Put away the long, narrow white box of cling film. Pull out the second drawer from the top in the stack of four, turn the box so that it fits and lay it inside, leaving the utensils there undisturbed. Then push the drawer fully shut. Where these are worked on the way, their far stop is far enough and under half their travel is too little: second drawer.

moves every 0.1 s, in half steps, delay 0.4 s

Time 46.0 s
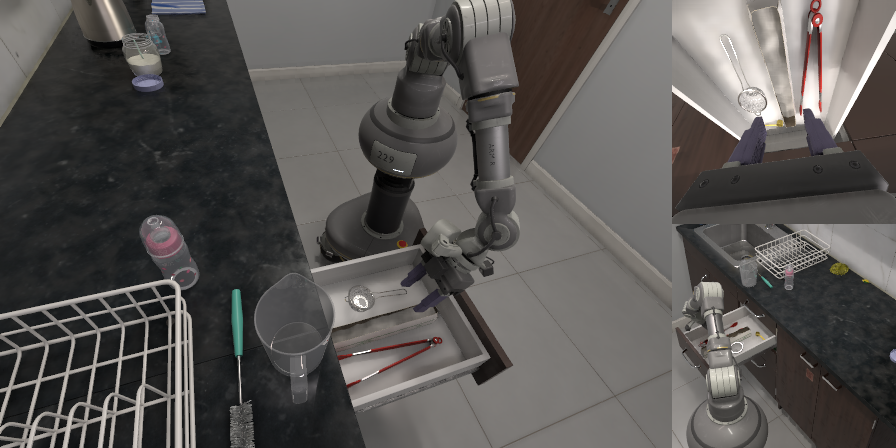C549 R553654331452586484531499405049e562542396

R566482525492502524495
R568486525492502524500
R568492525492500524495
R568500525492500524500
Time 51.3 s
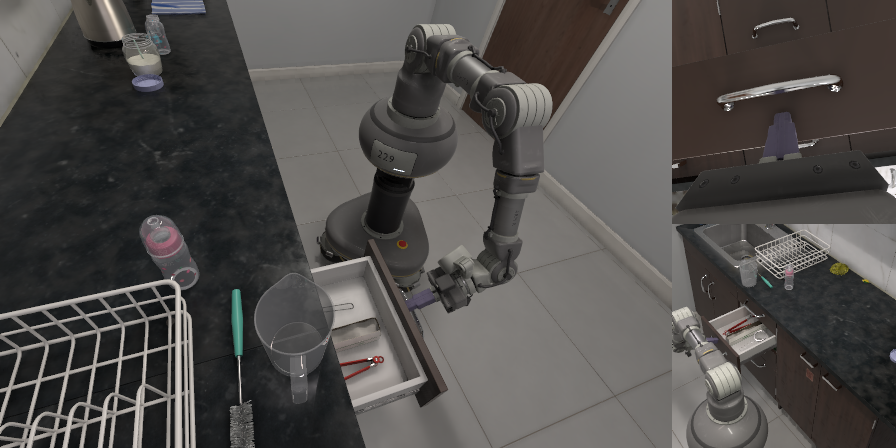C549 R551673332414542472531500405000e591574390

R435500481
R435500481
R437500481
R437500483
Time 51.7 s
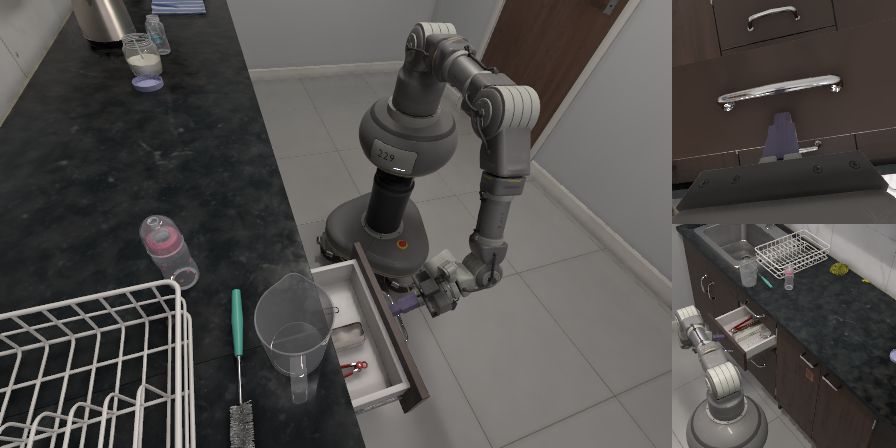C549 R542673330414542472531500405000e586575389

R435500483
R435500481
R435500481
R435500481
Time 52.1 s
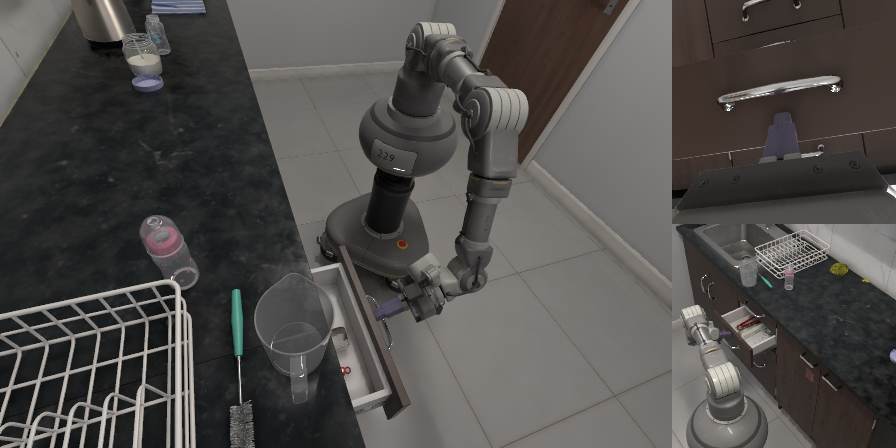C549 R532673326414542472531500405000e581576388

R437500481
R437500481
R437500481
R437500481
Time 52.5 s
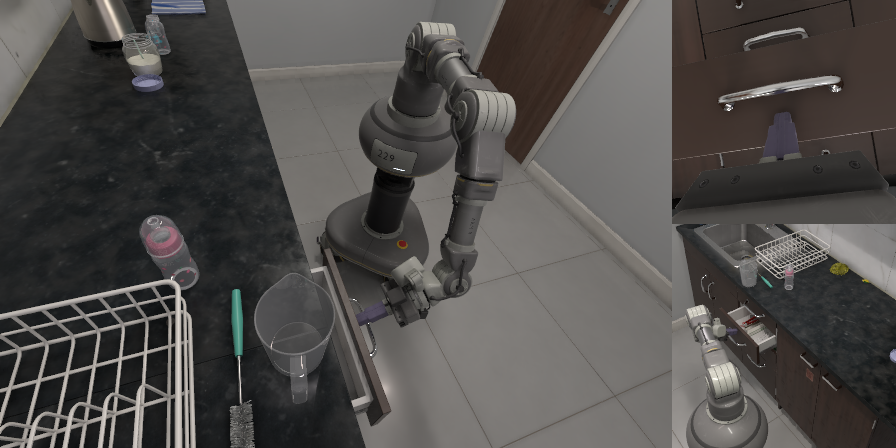C549 R523673323414542472531500405000e576578388

R437498481
R439498484
R441498484
R445498484
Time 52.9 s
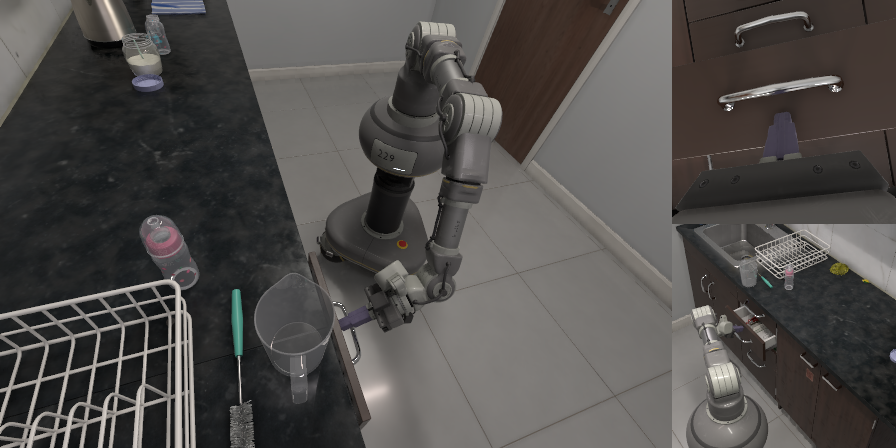C549 R512673320414542472531500405000e569581387

R449498484
R453498487
R457500487
R461500489
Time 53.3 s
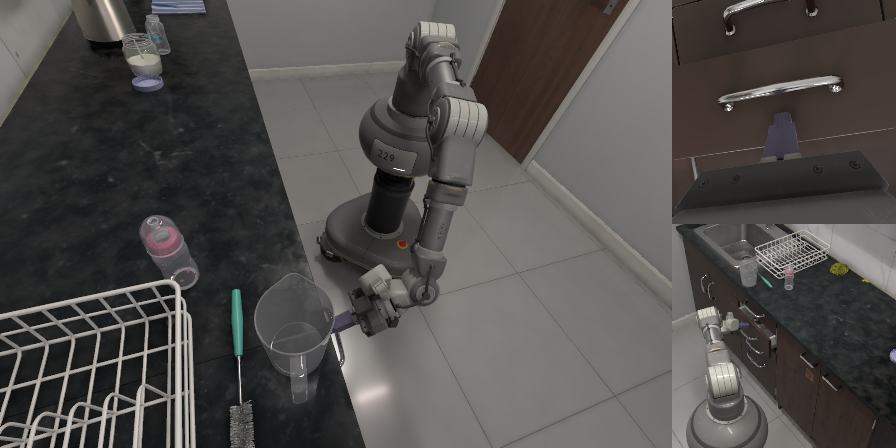C549 R503673317414542472531500405000e563583388

R465500491
R471500492
R478498492
R484498495
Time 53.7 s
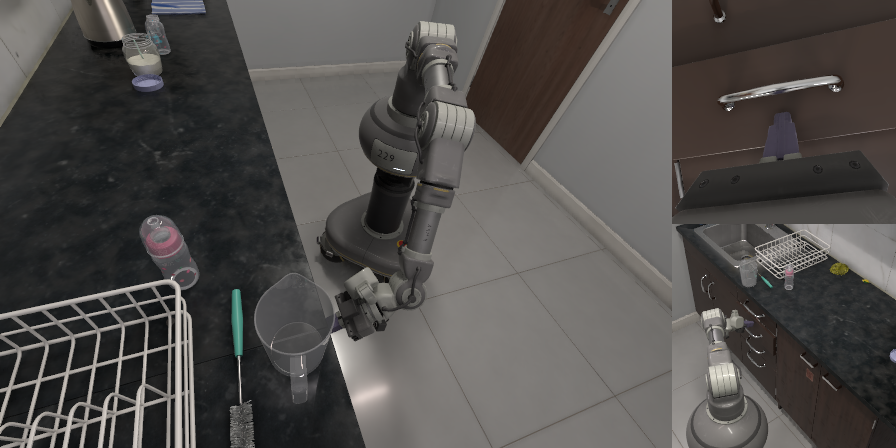C549 R497673315414542472531500405000e560586388

R484498495
hold
hold
hold
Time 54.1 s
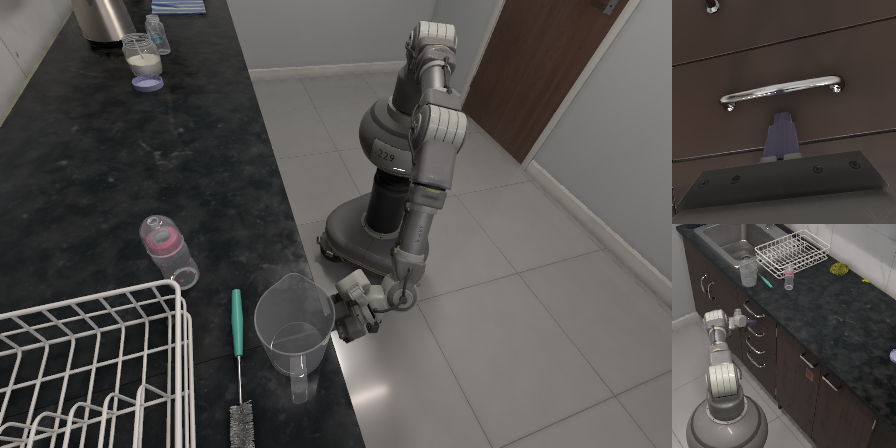C549 R493673314414542472531500405000e557588388

R486498495
hold
R490498495
R496496498
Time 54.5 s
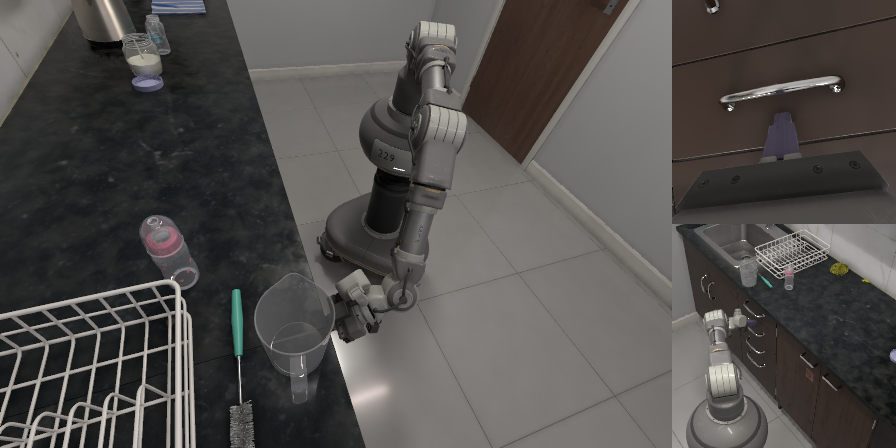C549 R493673314414542472531500405000e557588389

R506494502
R520492507
R537488515
R555486520500500500516
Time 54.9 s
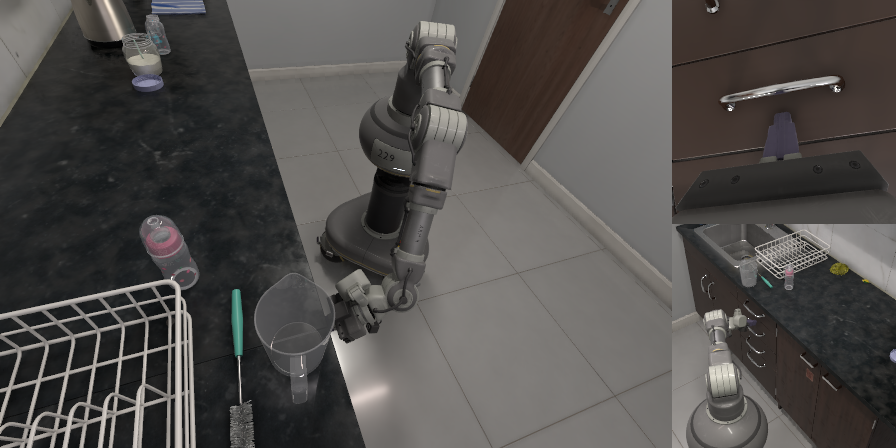C549 R493673314414542472531500405000e557588389

R565480523
R566474525500500500532
R566468529
R564464531500502500540
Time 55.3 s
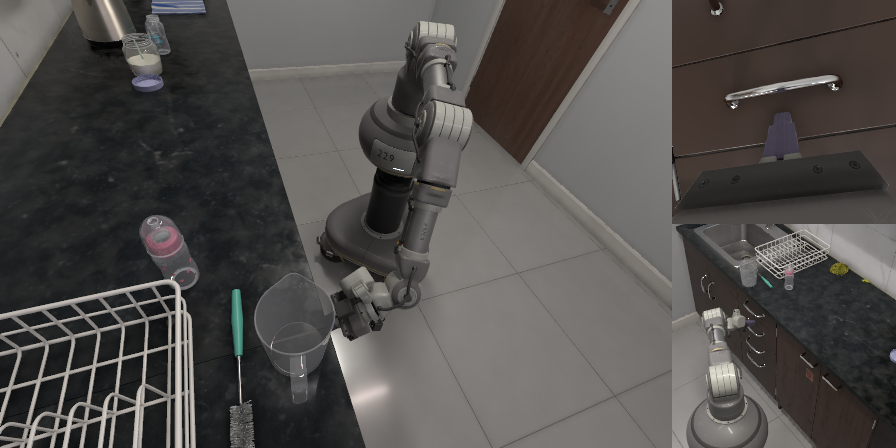C549 R496672315414542472531500405000e559585388

R560460532500502500534
R560458530502502500529
R556452530
R556450530502500500515
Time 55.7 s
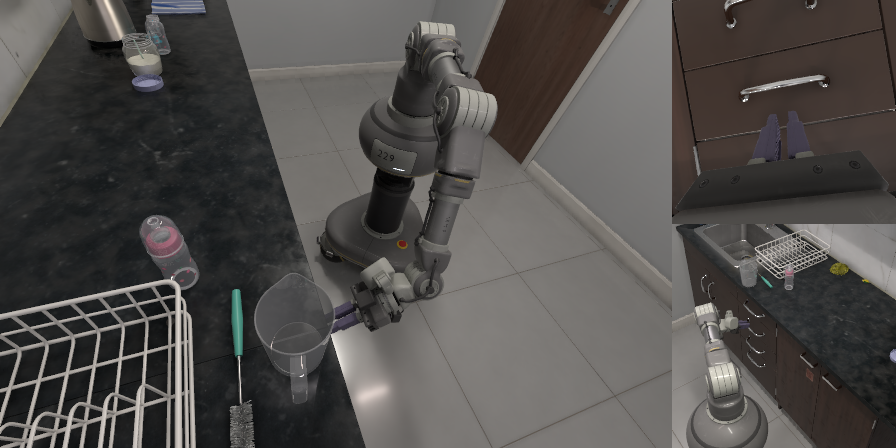C549 R507668320414542471532500405025e567577387

R554446532500500500500
R550446532500500500514
R546446529500502500500e521440516
R540448527
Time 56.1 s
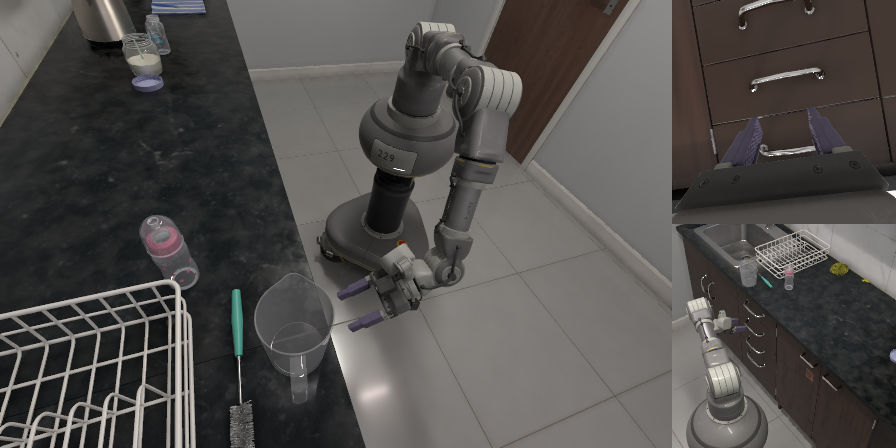C549 R518660325414542472531500405080e575565389

R536454525
R530460522
R521470516
R513480511
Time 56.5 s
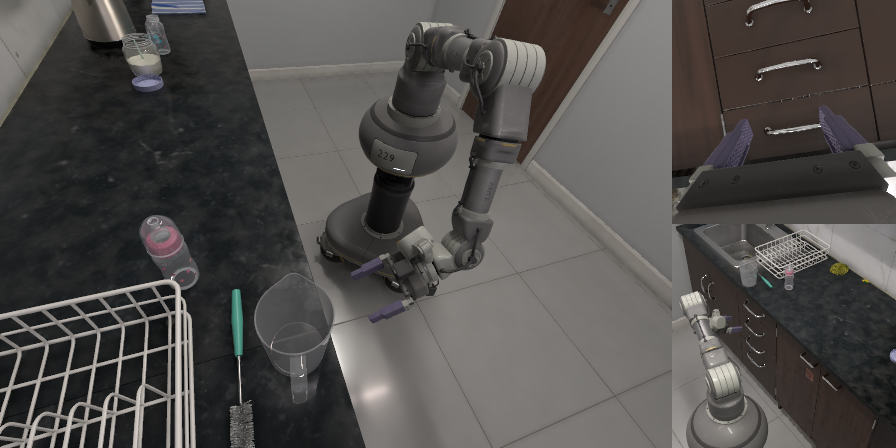C549 R526651330414542471531500405094e579554391

R508490507
hold
hold
R502498500
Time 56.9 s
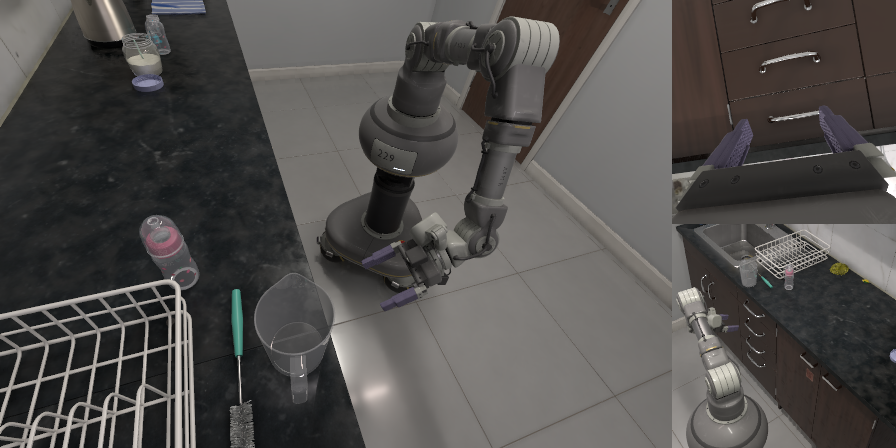C549 R529646333414542472531500405094e581549393

hold
hold
hold
hold
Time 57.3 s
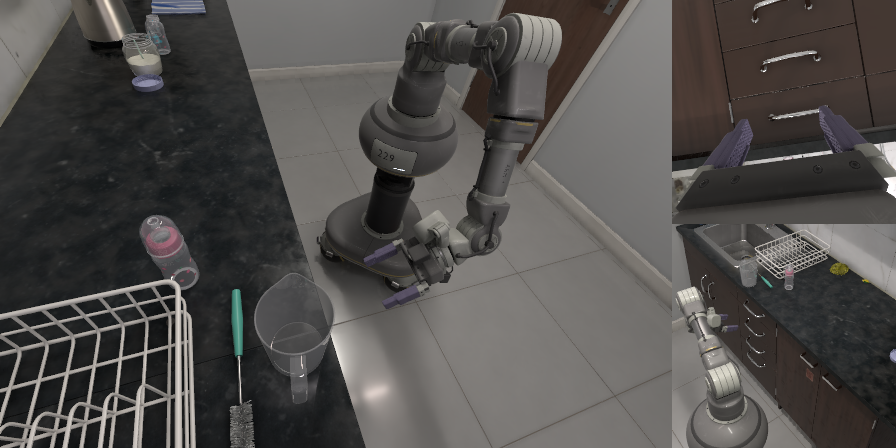C549 R530645333414542472531500405094e581548394

hold
hold
hold
hold
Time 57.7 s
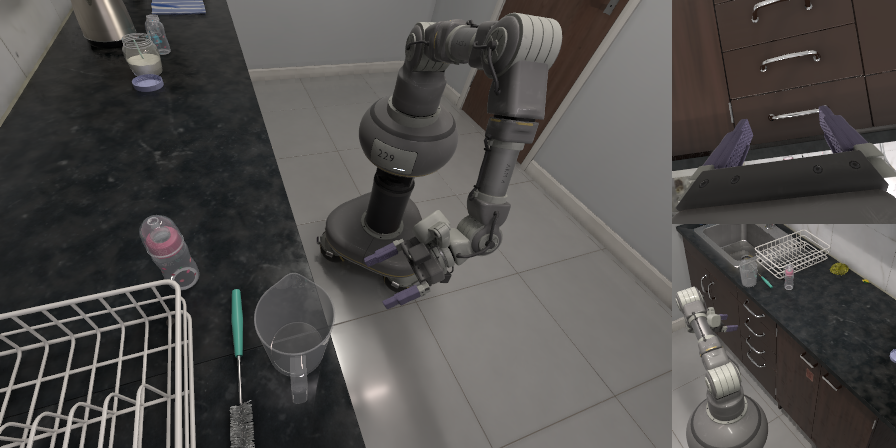C549 R530645333414542472531500405094e581548394

hold
hold
hold
hold
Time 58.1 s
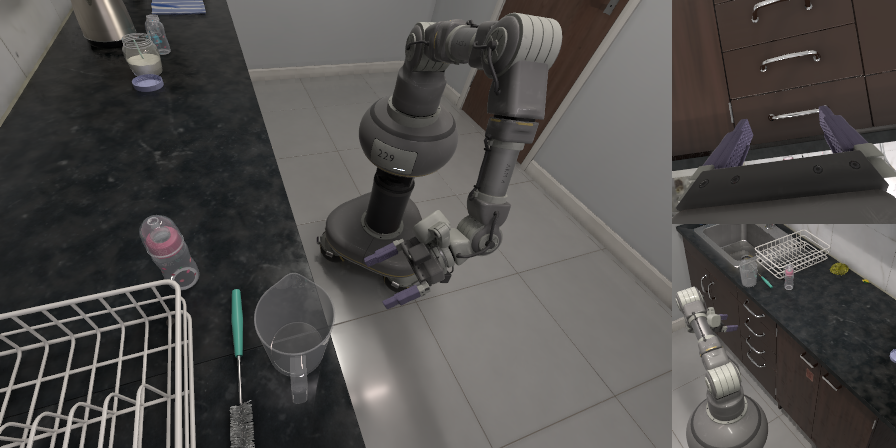C549 R530645333414542472531500405094e581548394

done
